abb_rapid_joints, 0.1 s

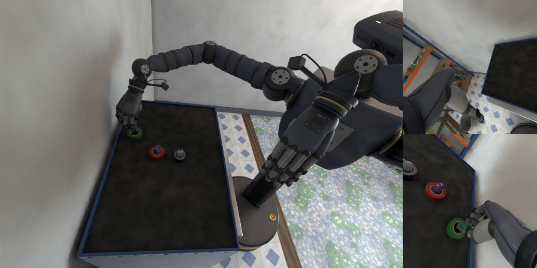R joints 56 88 -60 78 116 -53 -52, 497 -580 67, 8 -7 -99, 87 50 3, 12, tips 15 34 124, 21 60 125, 5 60 125, -13 54 122, -28 56 109. L joints 136 8 -96 100 -82 84 -89, 436 -72 319, 0 0 -100, -100 0 0, 96, tips 15 12 123, 21 -106 124, 4 -106 125, -13 -107 122, -28 -104 102. Torso joints 754. Camera 766 -86 632, -58 -35 -73, -66 74 17
T_ROB_R: MoveAbsJ [55.5,88.1,-60.5,77.8,115.7,-53.4,-51.8], vmax, fine, tool0;
T_ROB_R: g_MoveTo 11.8;
T_ROB_R: Set_thumb [15.0,33.6,124.2];
T_ROB_R: Set_index [20.9,60.2,125.3];
T_ROB_R: Set_middle [4.5,60.5,125.1];
T_ROB_R: Set_ring [-12.7,54.2,121.9];
T_ROB_R: Set_little [-27.9,56.3,109.0];
T_ROB_L: MoveAbsJ [136.0,8.1,-96.1,100.0,-82.1,83.8,-89.0], vmax, fine, tool0;
T_ROB_L: g_MoveTo 96.0;
T_ROB_L: Set_thumb [15.0,12.0,123.1];
T_ROB_L: Set_index [21.1,-105.6,124.2];
T_ROB_L: Set_middle [4.0,-106.2,125.3];
T_ROB_L: Set_ring [-12.6,-106.9,121.5];
T_ROB_L: Set_little [-28.2,-104.4,102.2];
Set_torso [754.0];

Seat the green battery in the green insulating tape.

T_ROB_R: MoveAbsJ [55.0,87.1,-60.7,76.4,115.8,-53.4,-52.4], vmax, fine, tool0;
T_ROB_R: g_MoveTo 0.0;
T_ROB_R: Set_thumb [16.3,51.2,118.1];
T_ROB_R: Set_index [20.2,48.5,121.3];
T_ROB_R: Set_middle [4.7,53.7,122.3];
T_ROB_R: Set_ring [-12.7,55.0,121.8];
T_ROB_R: Set_little [-27.8,56.7,109.0];
T_ROB_L: MoveAbsJ [135.9,8.1,-96.1,99.9,-82.1,83.8,-89.0], vmax, fine, tool0;
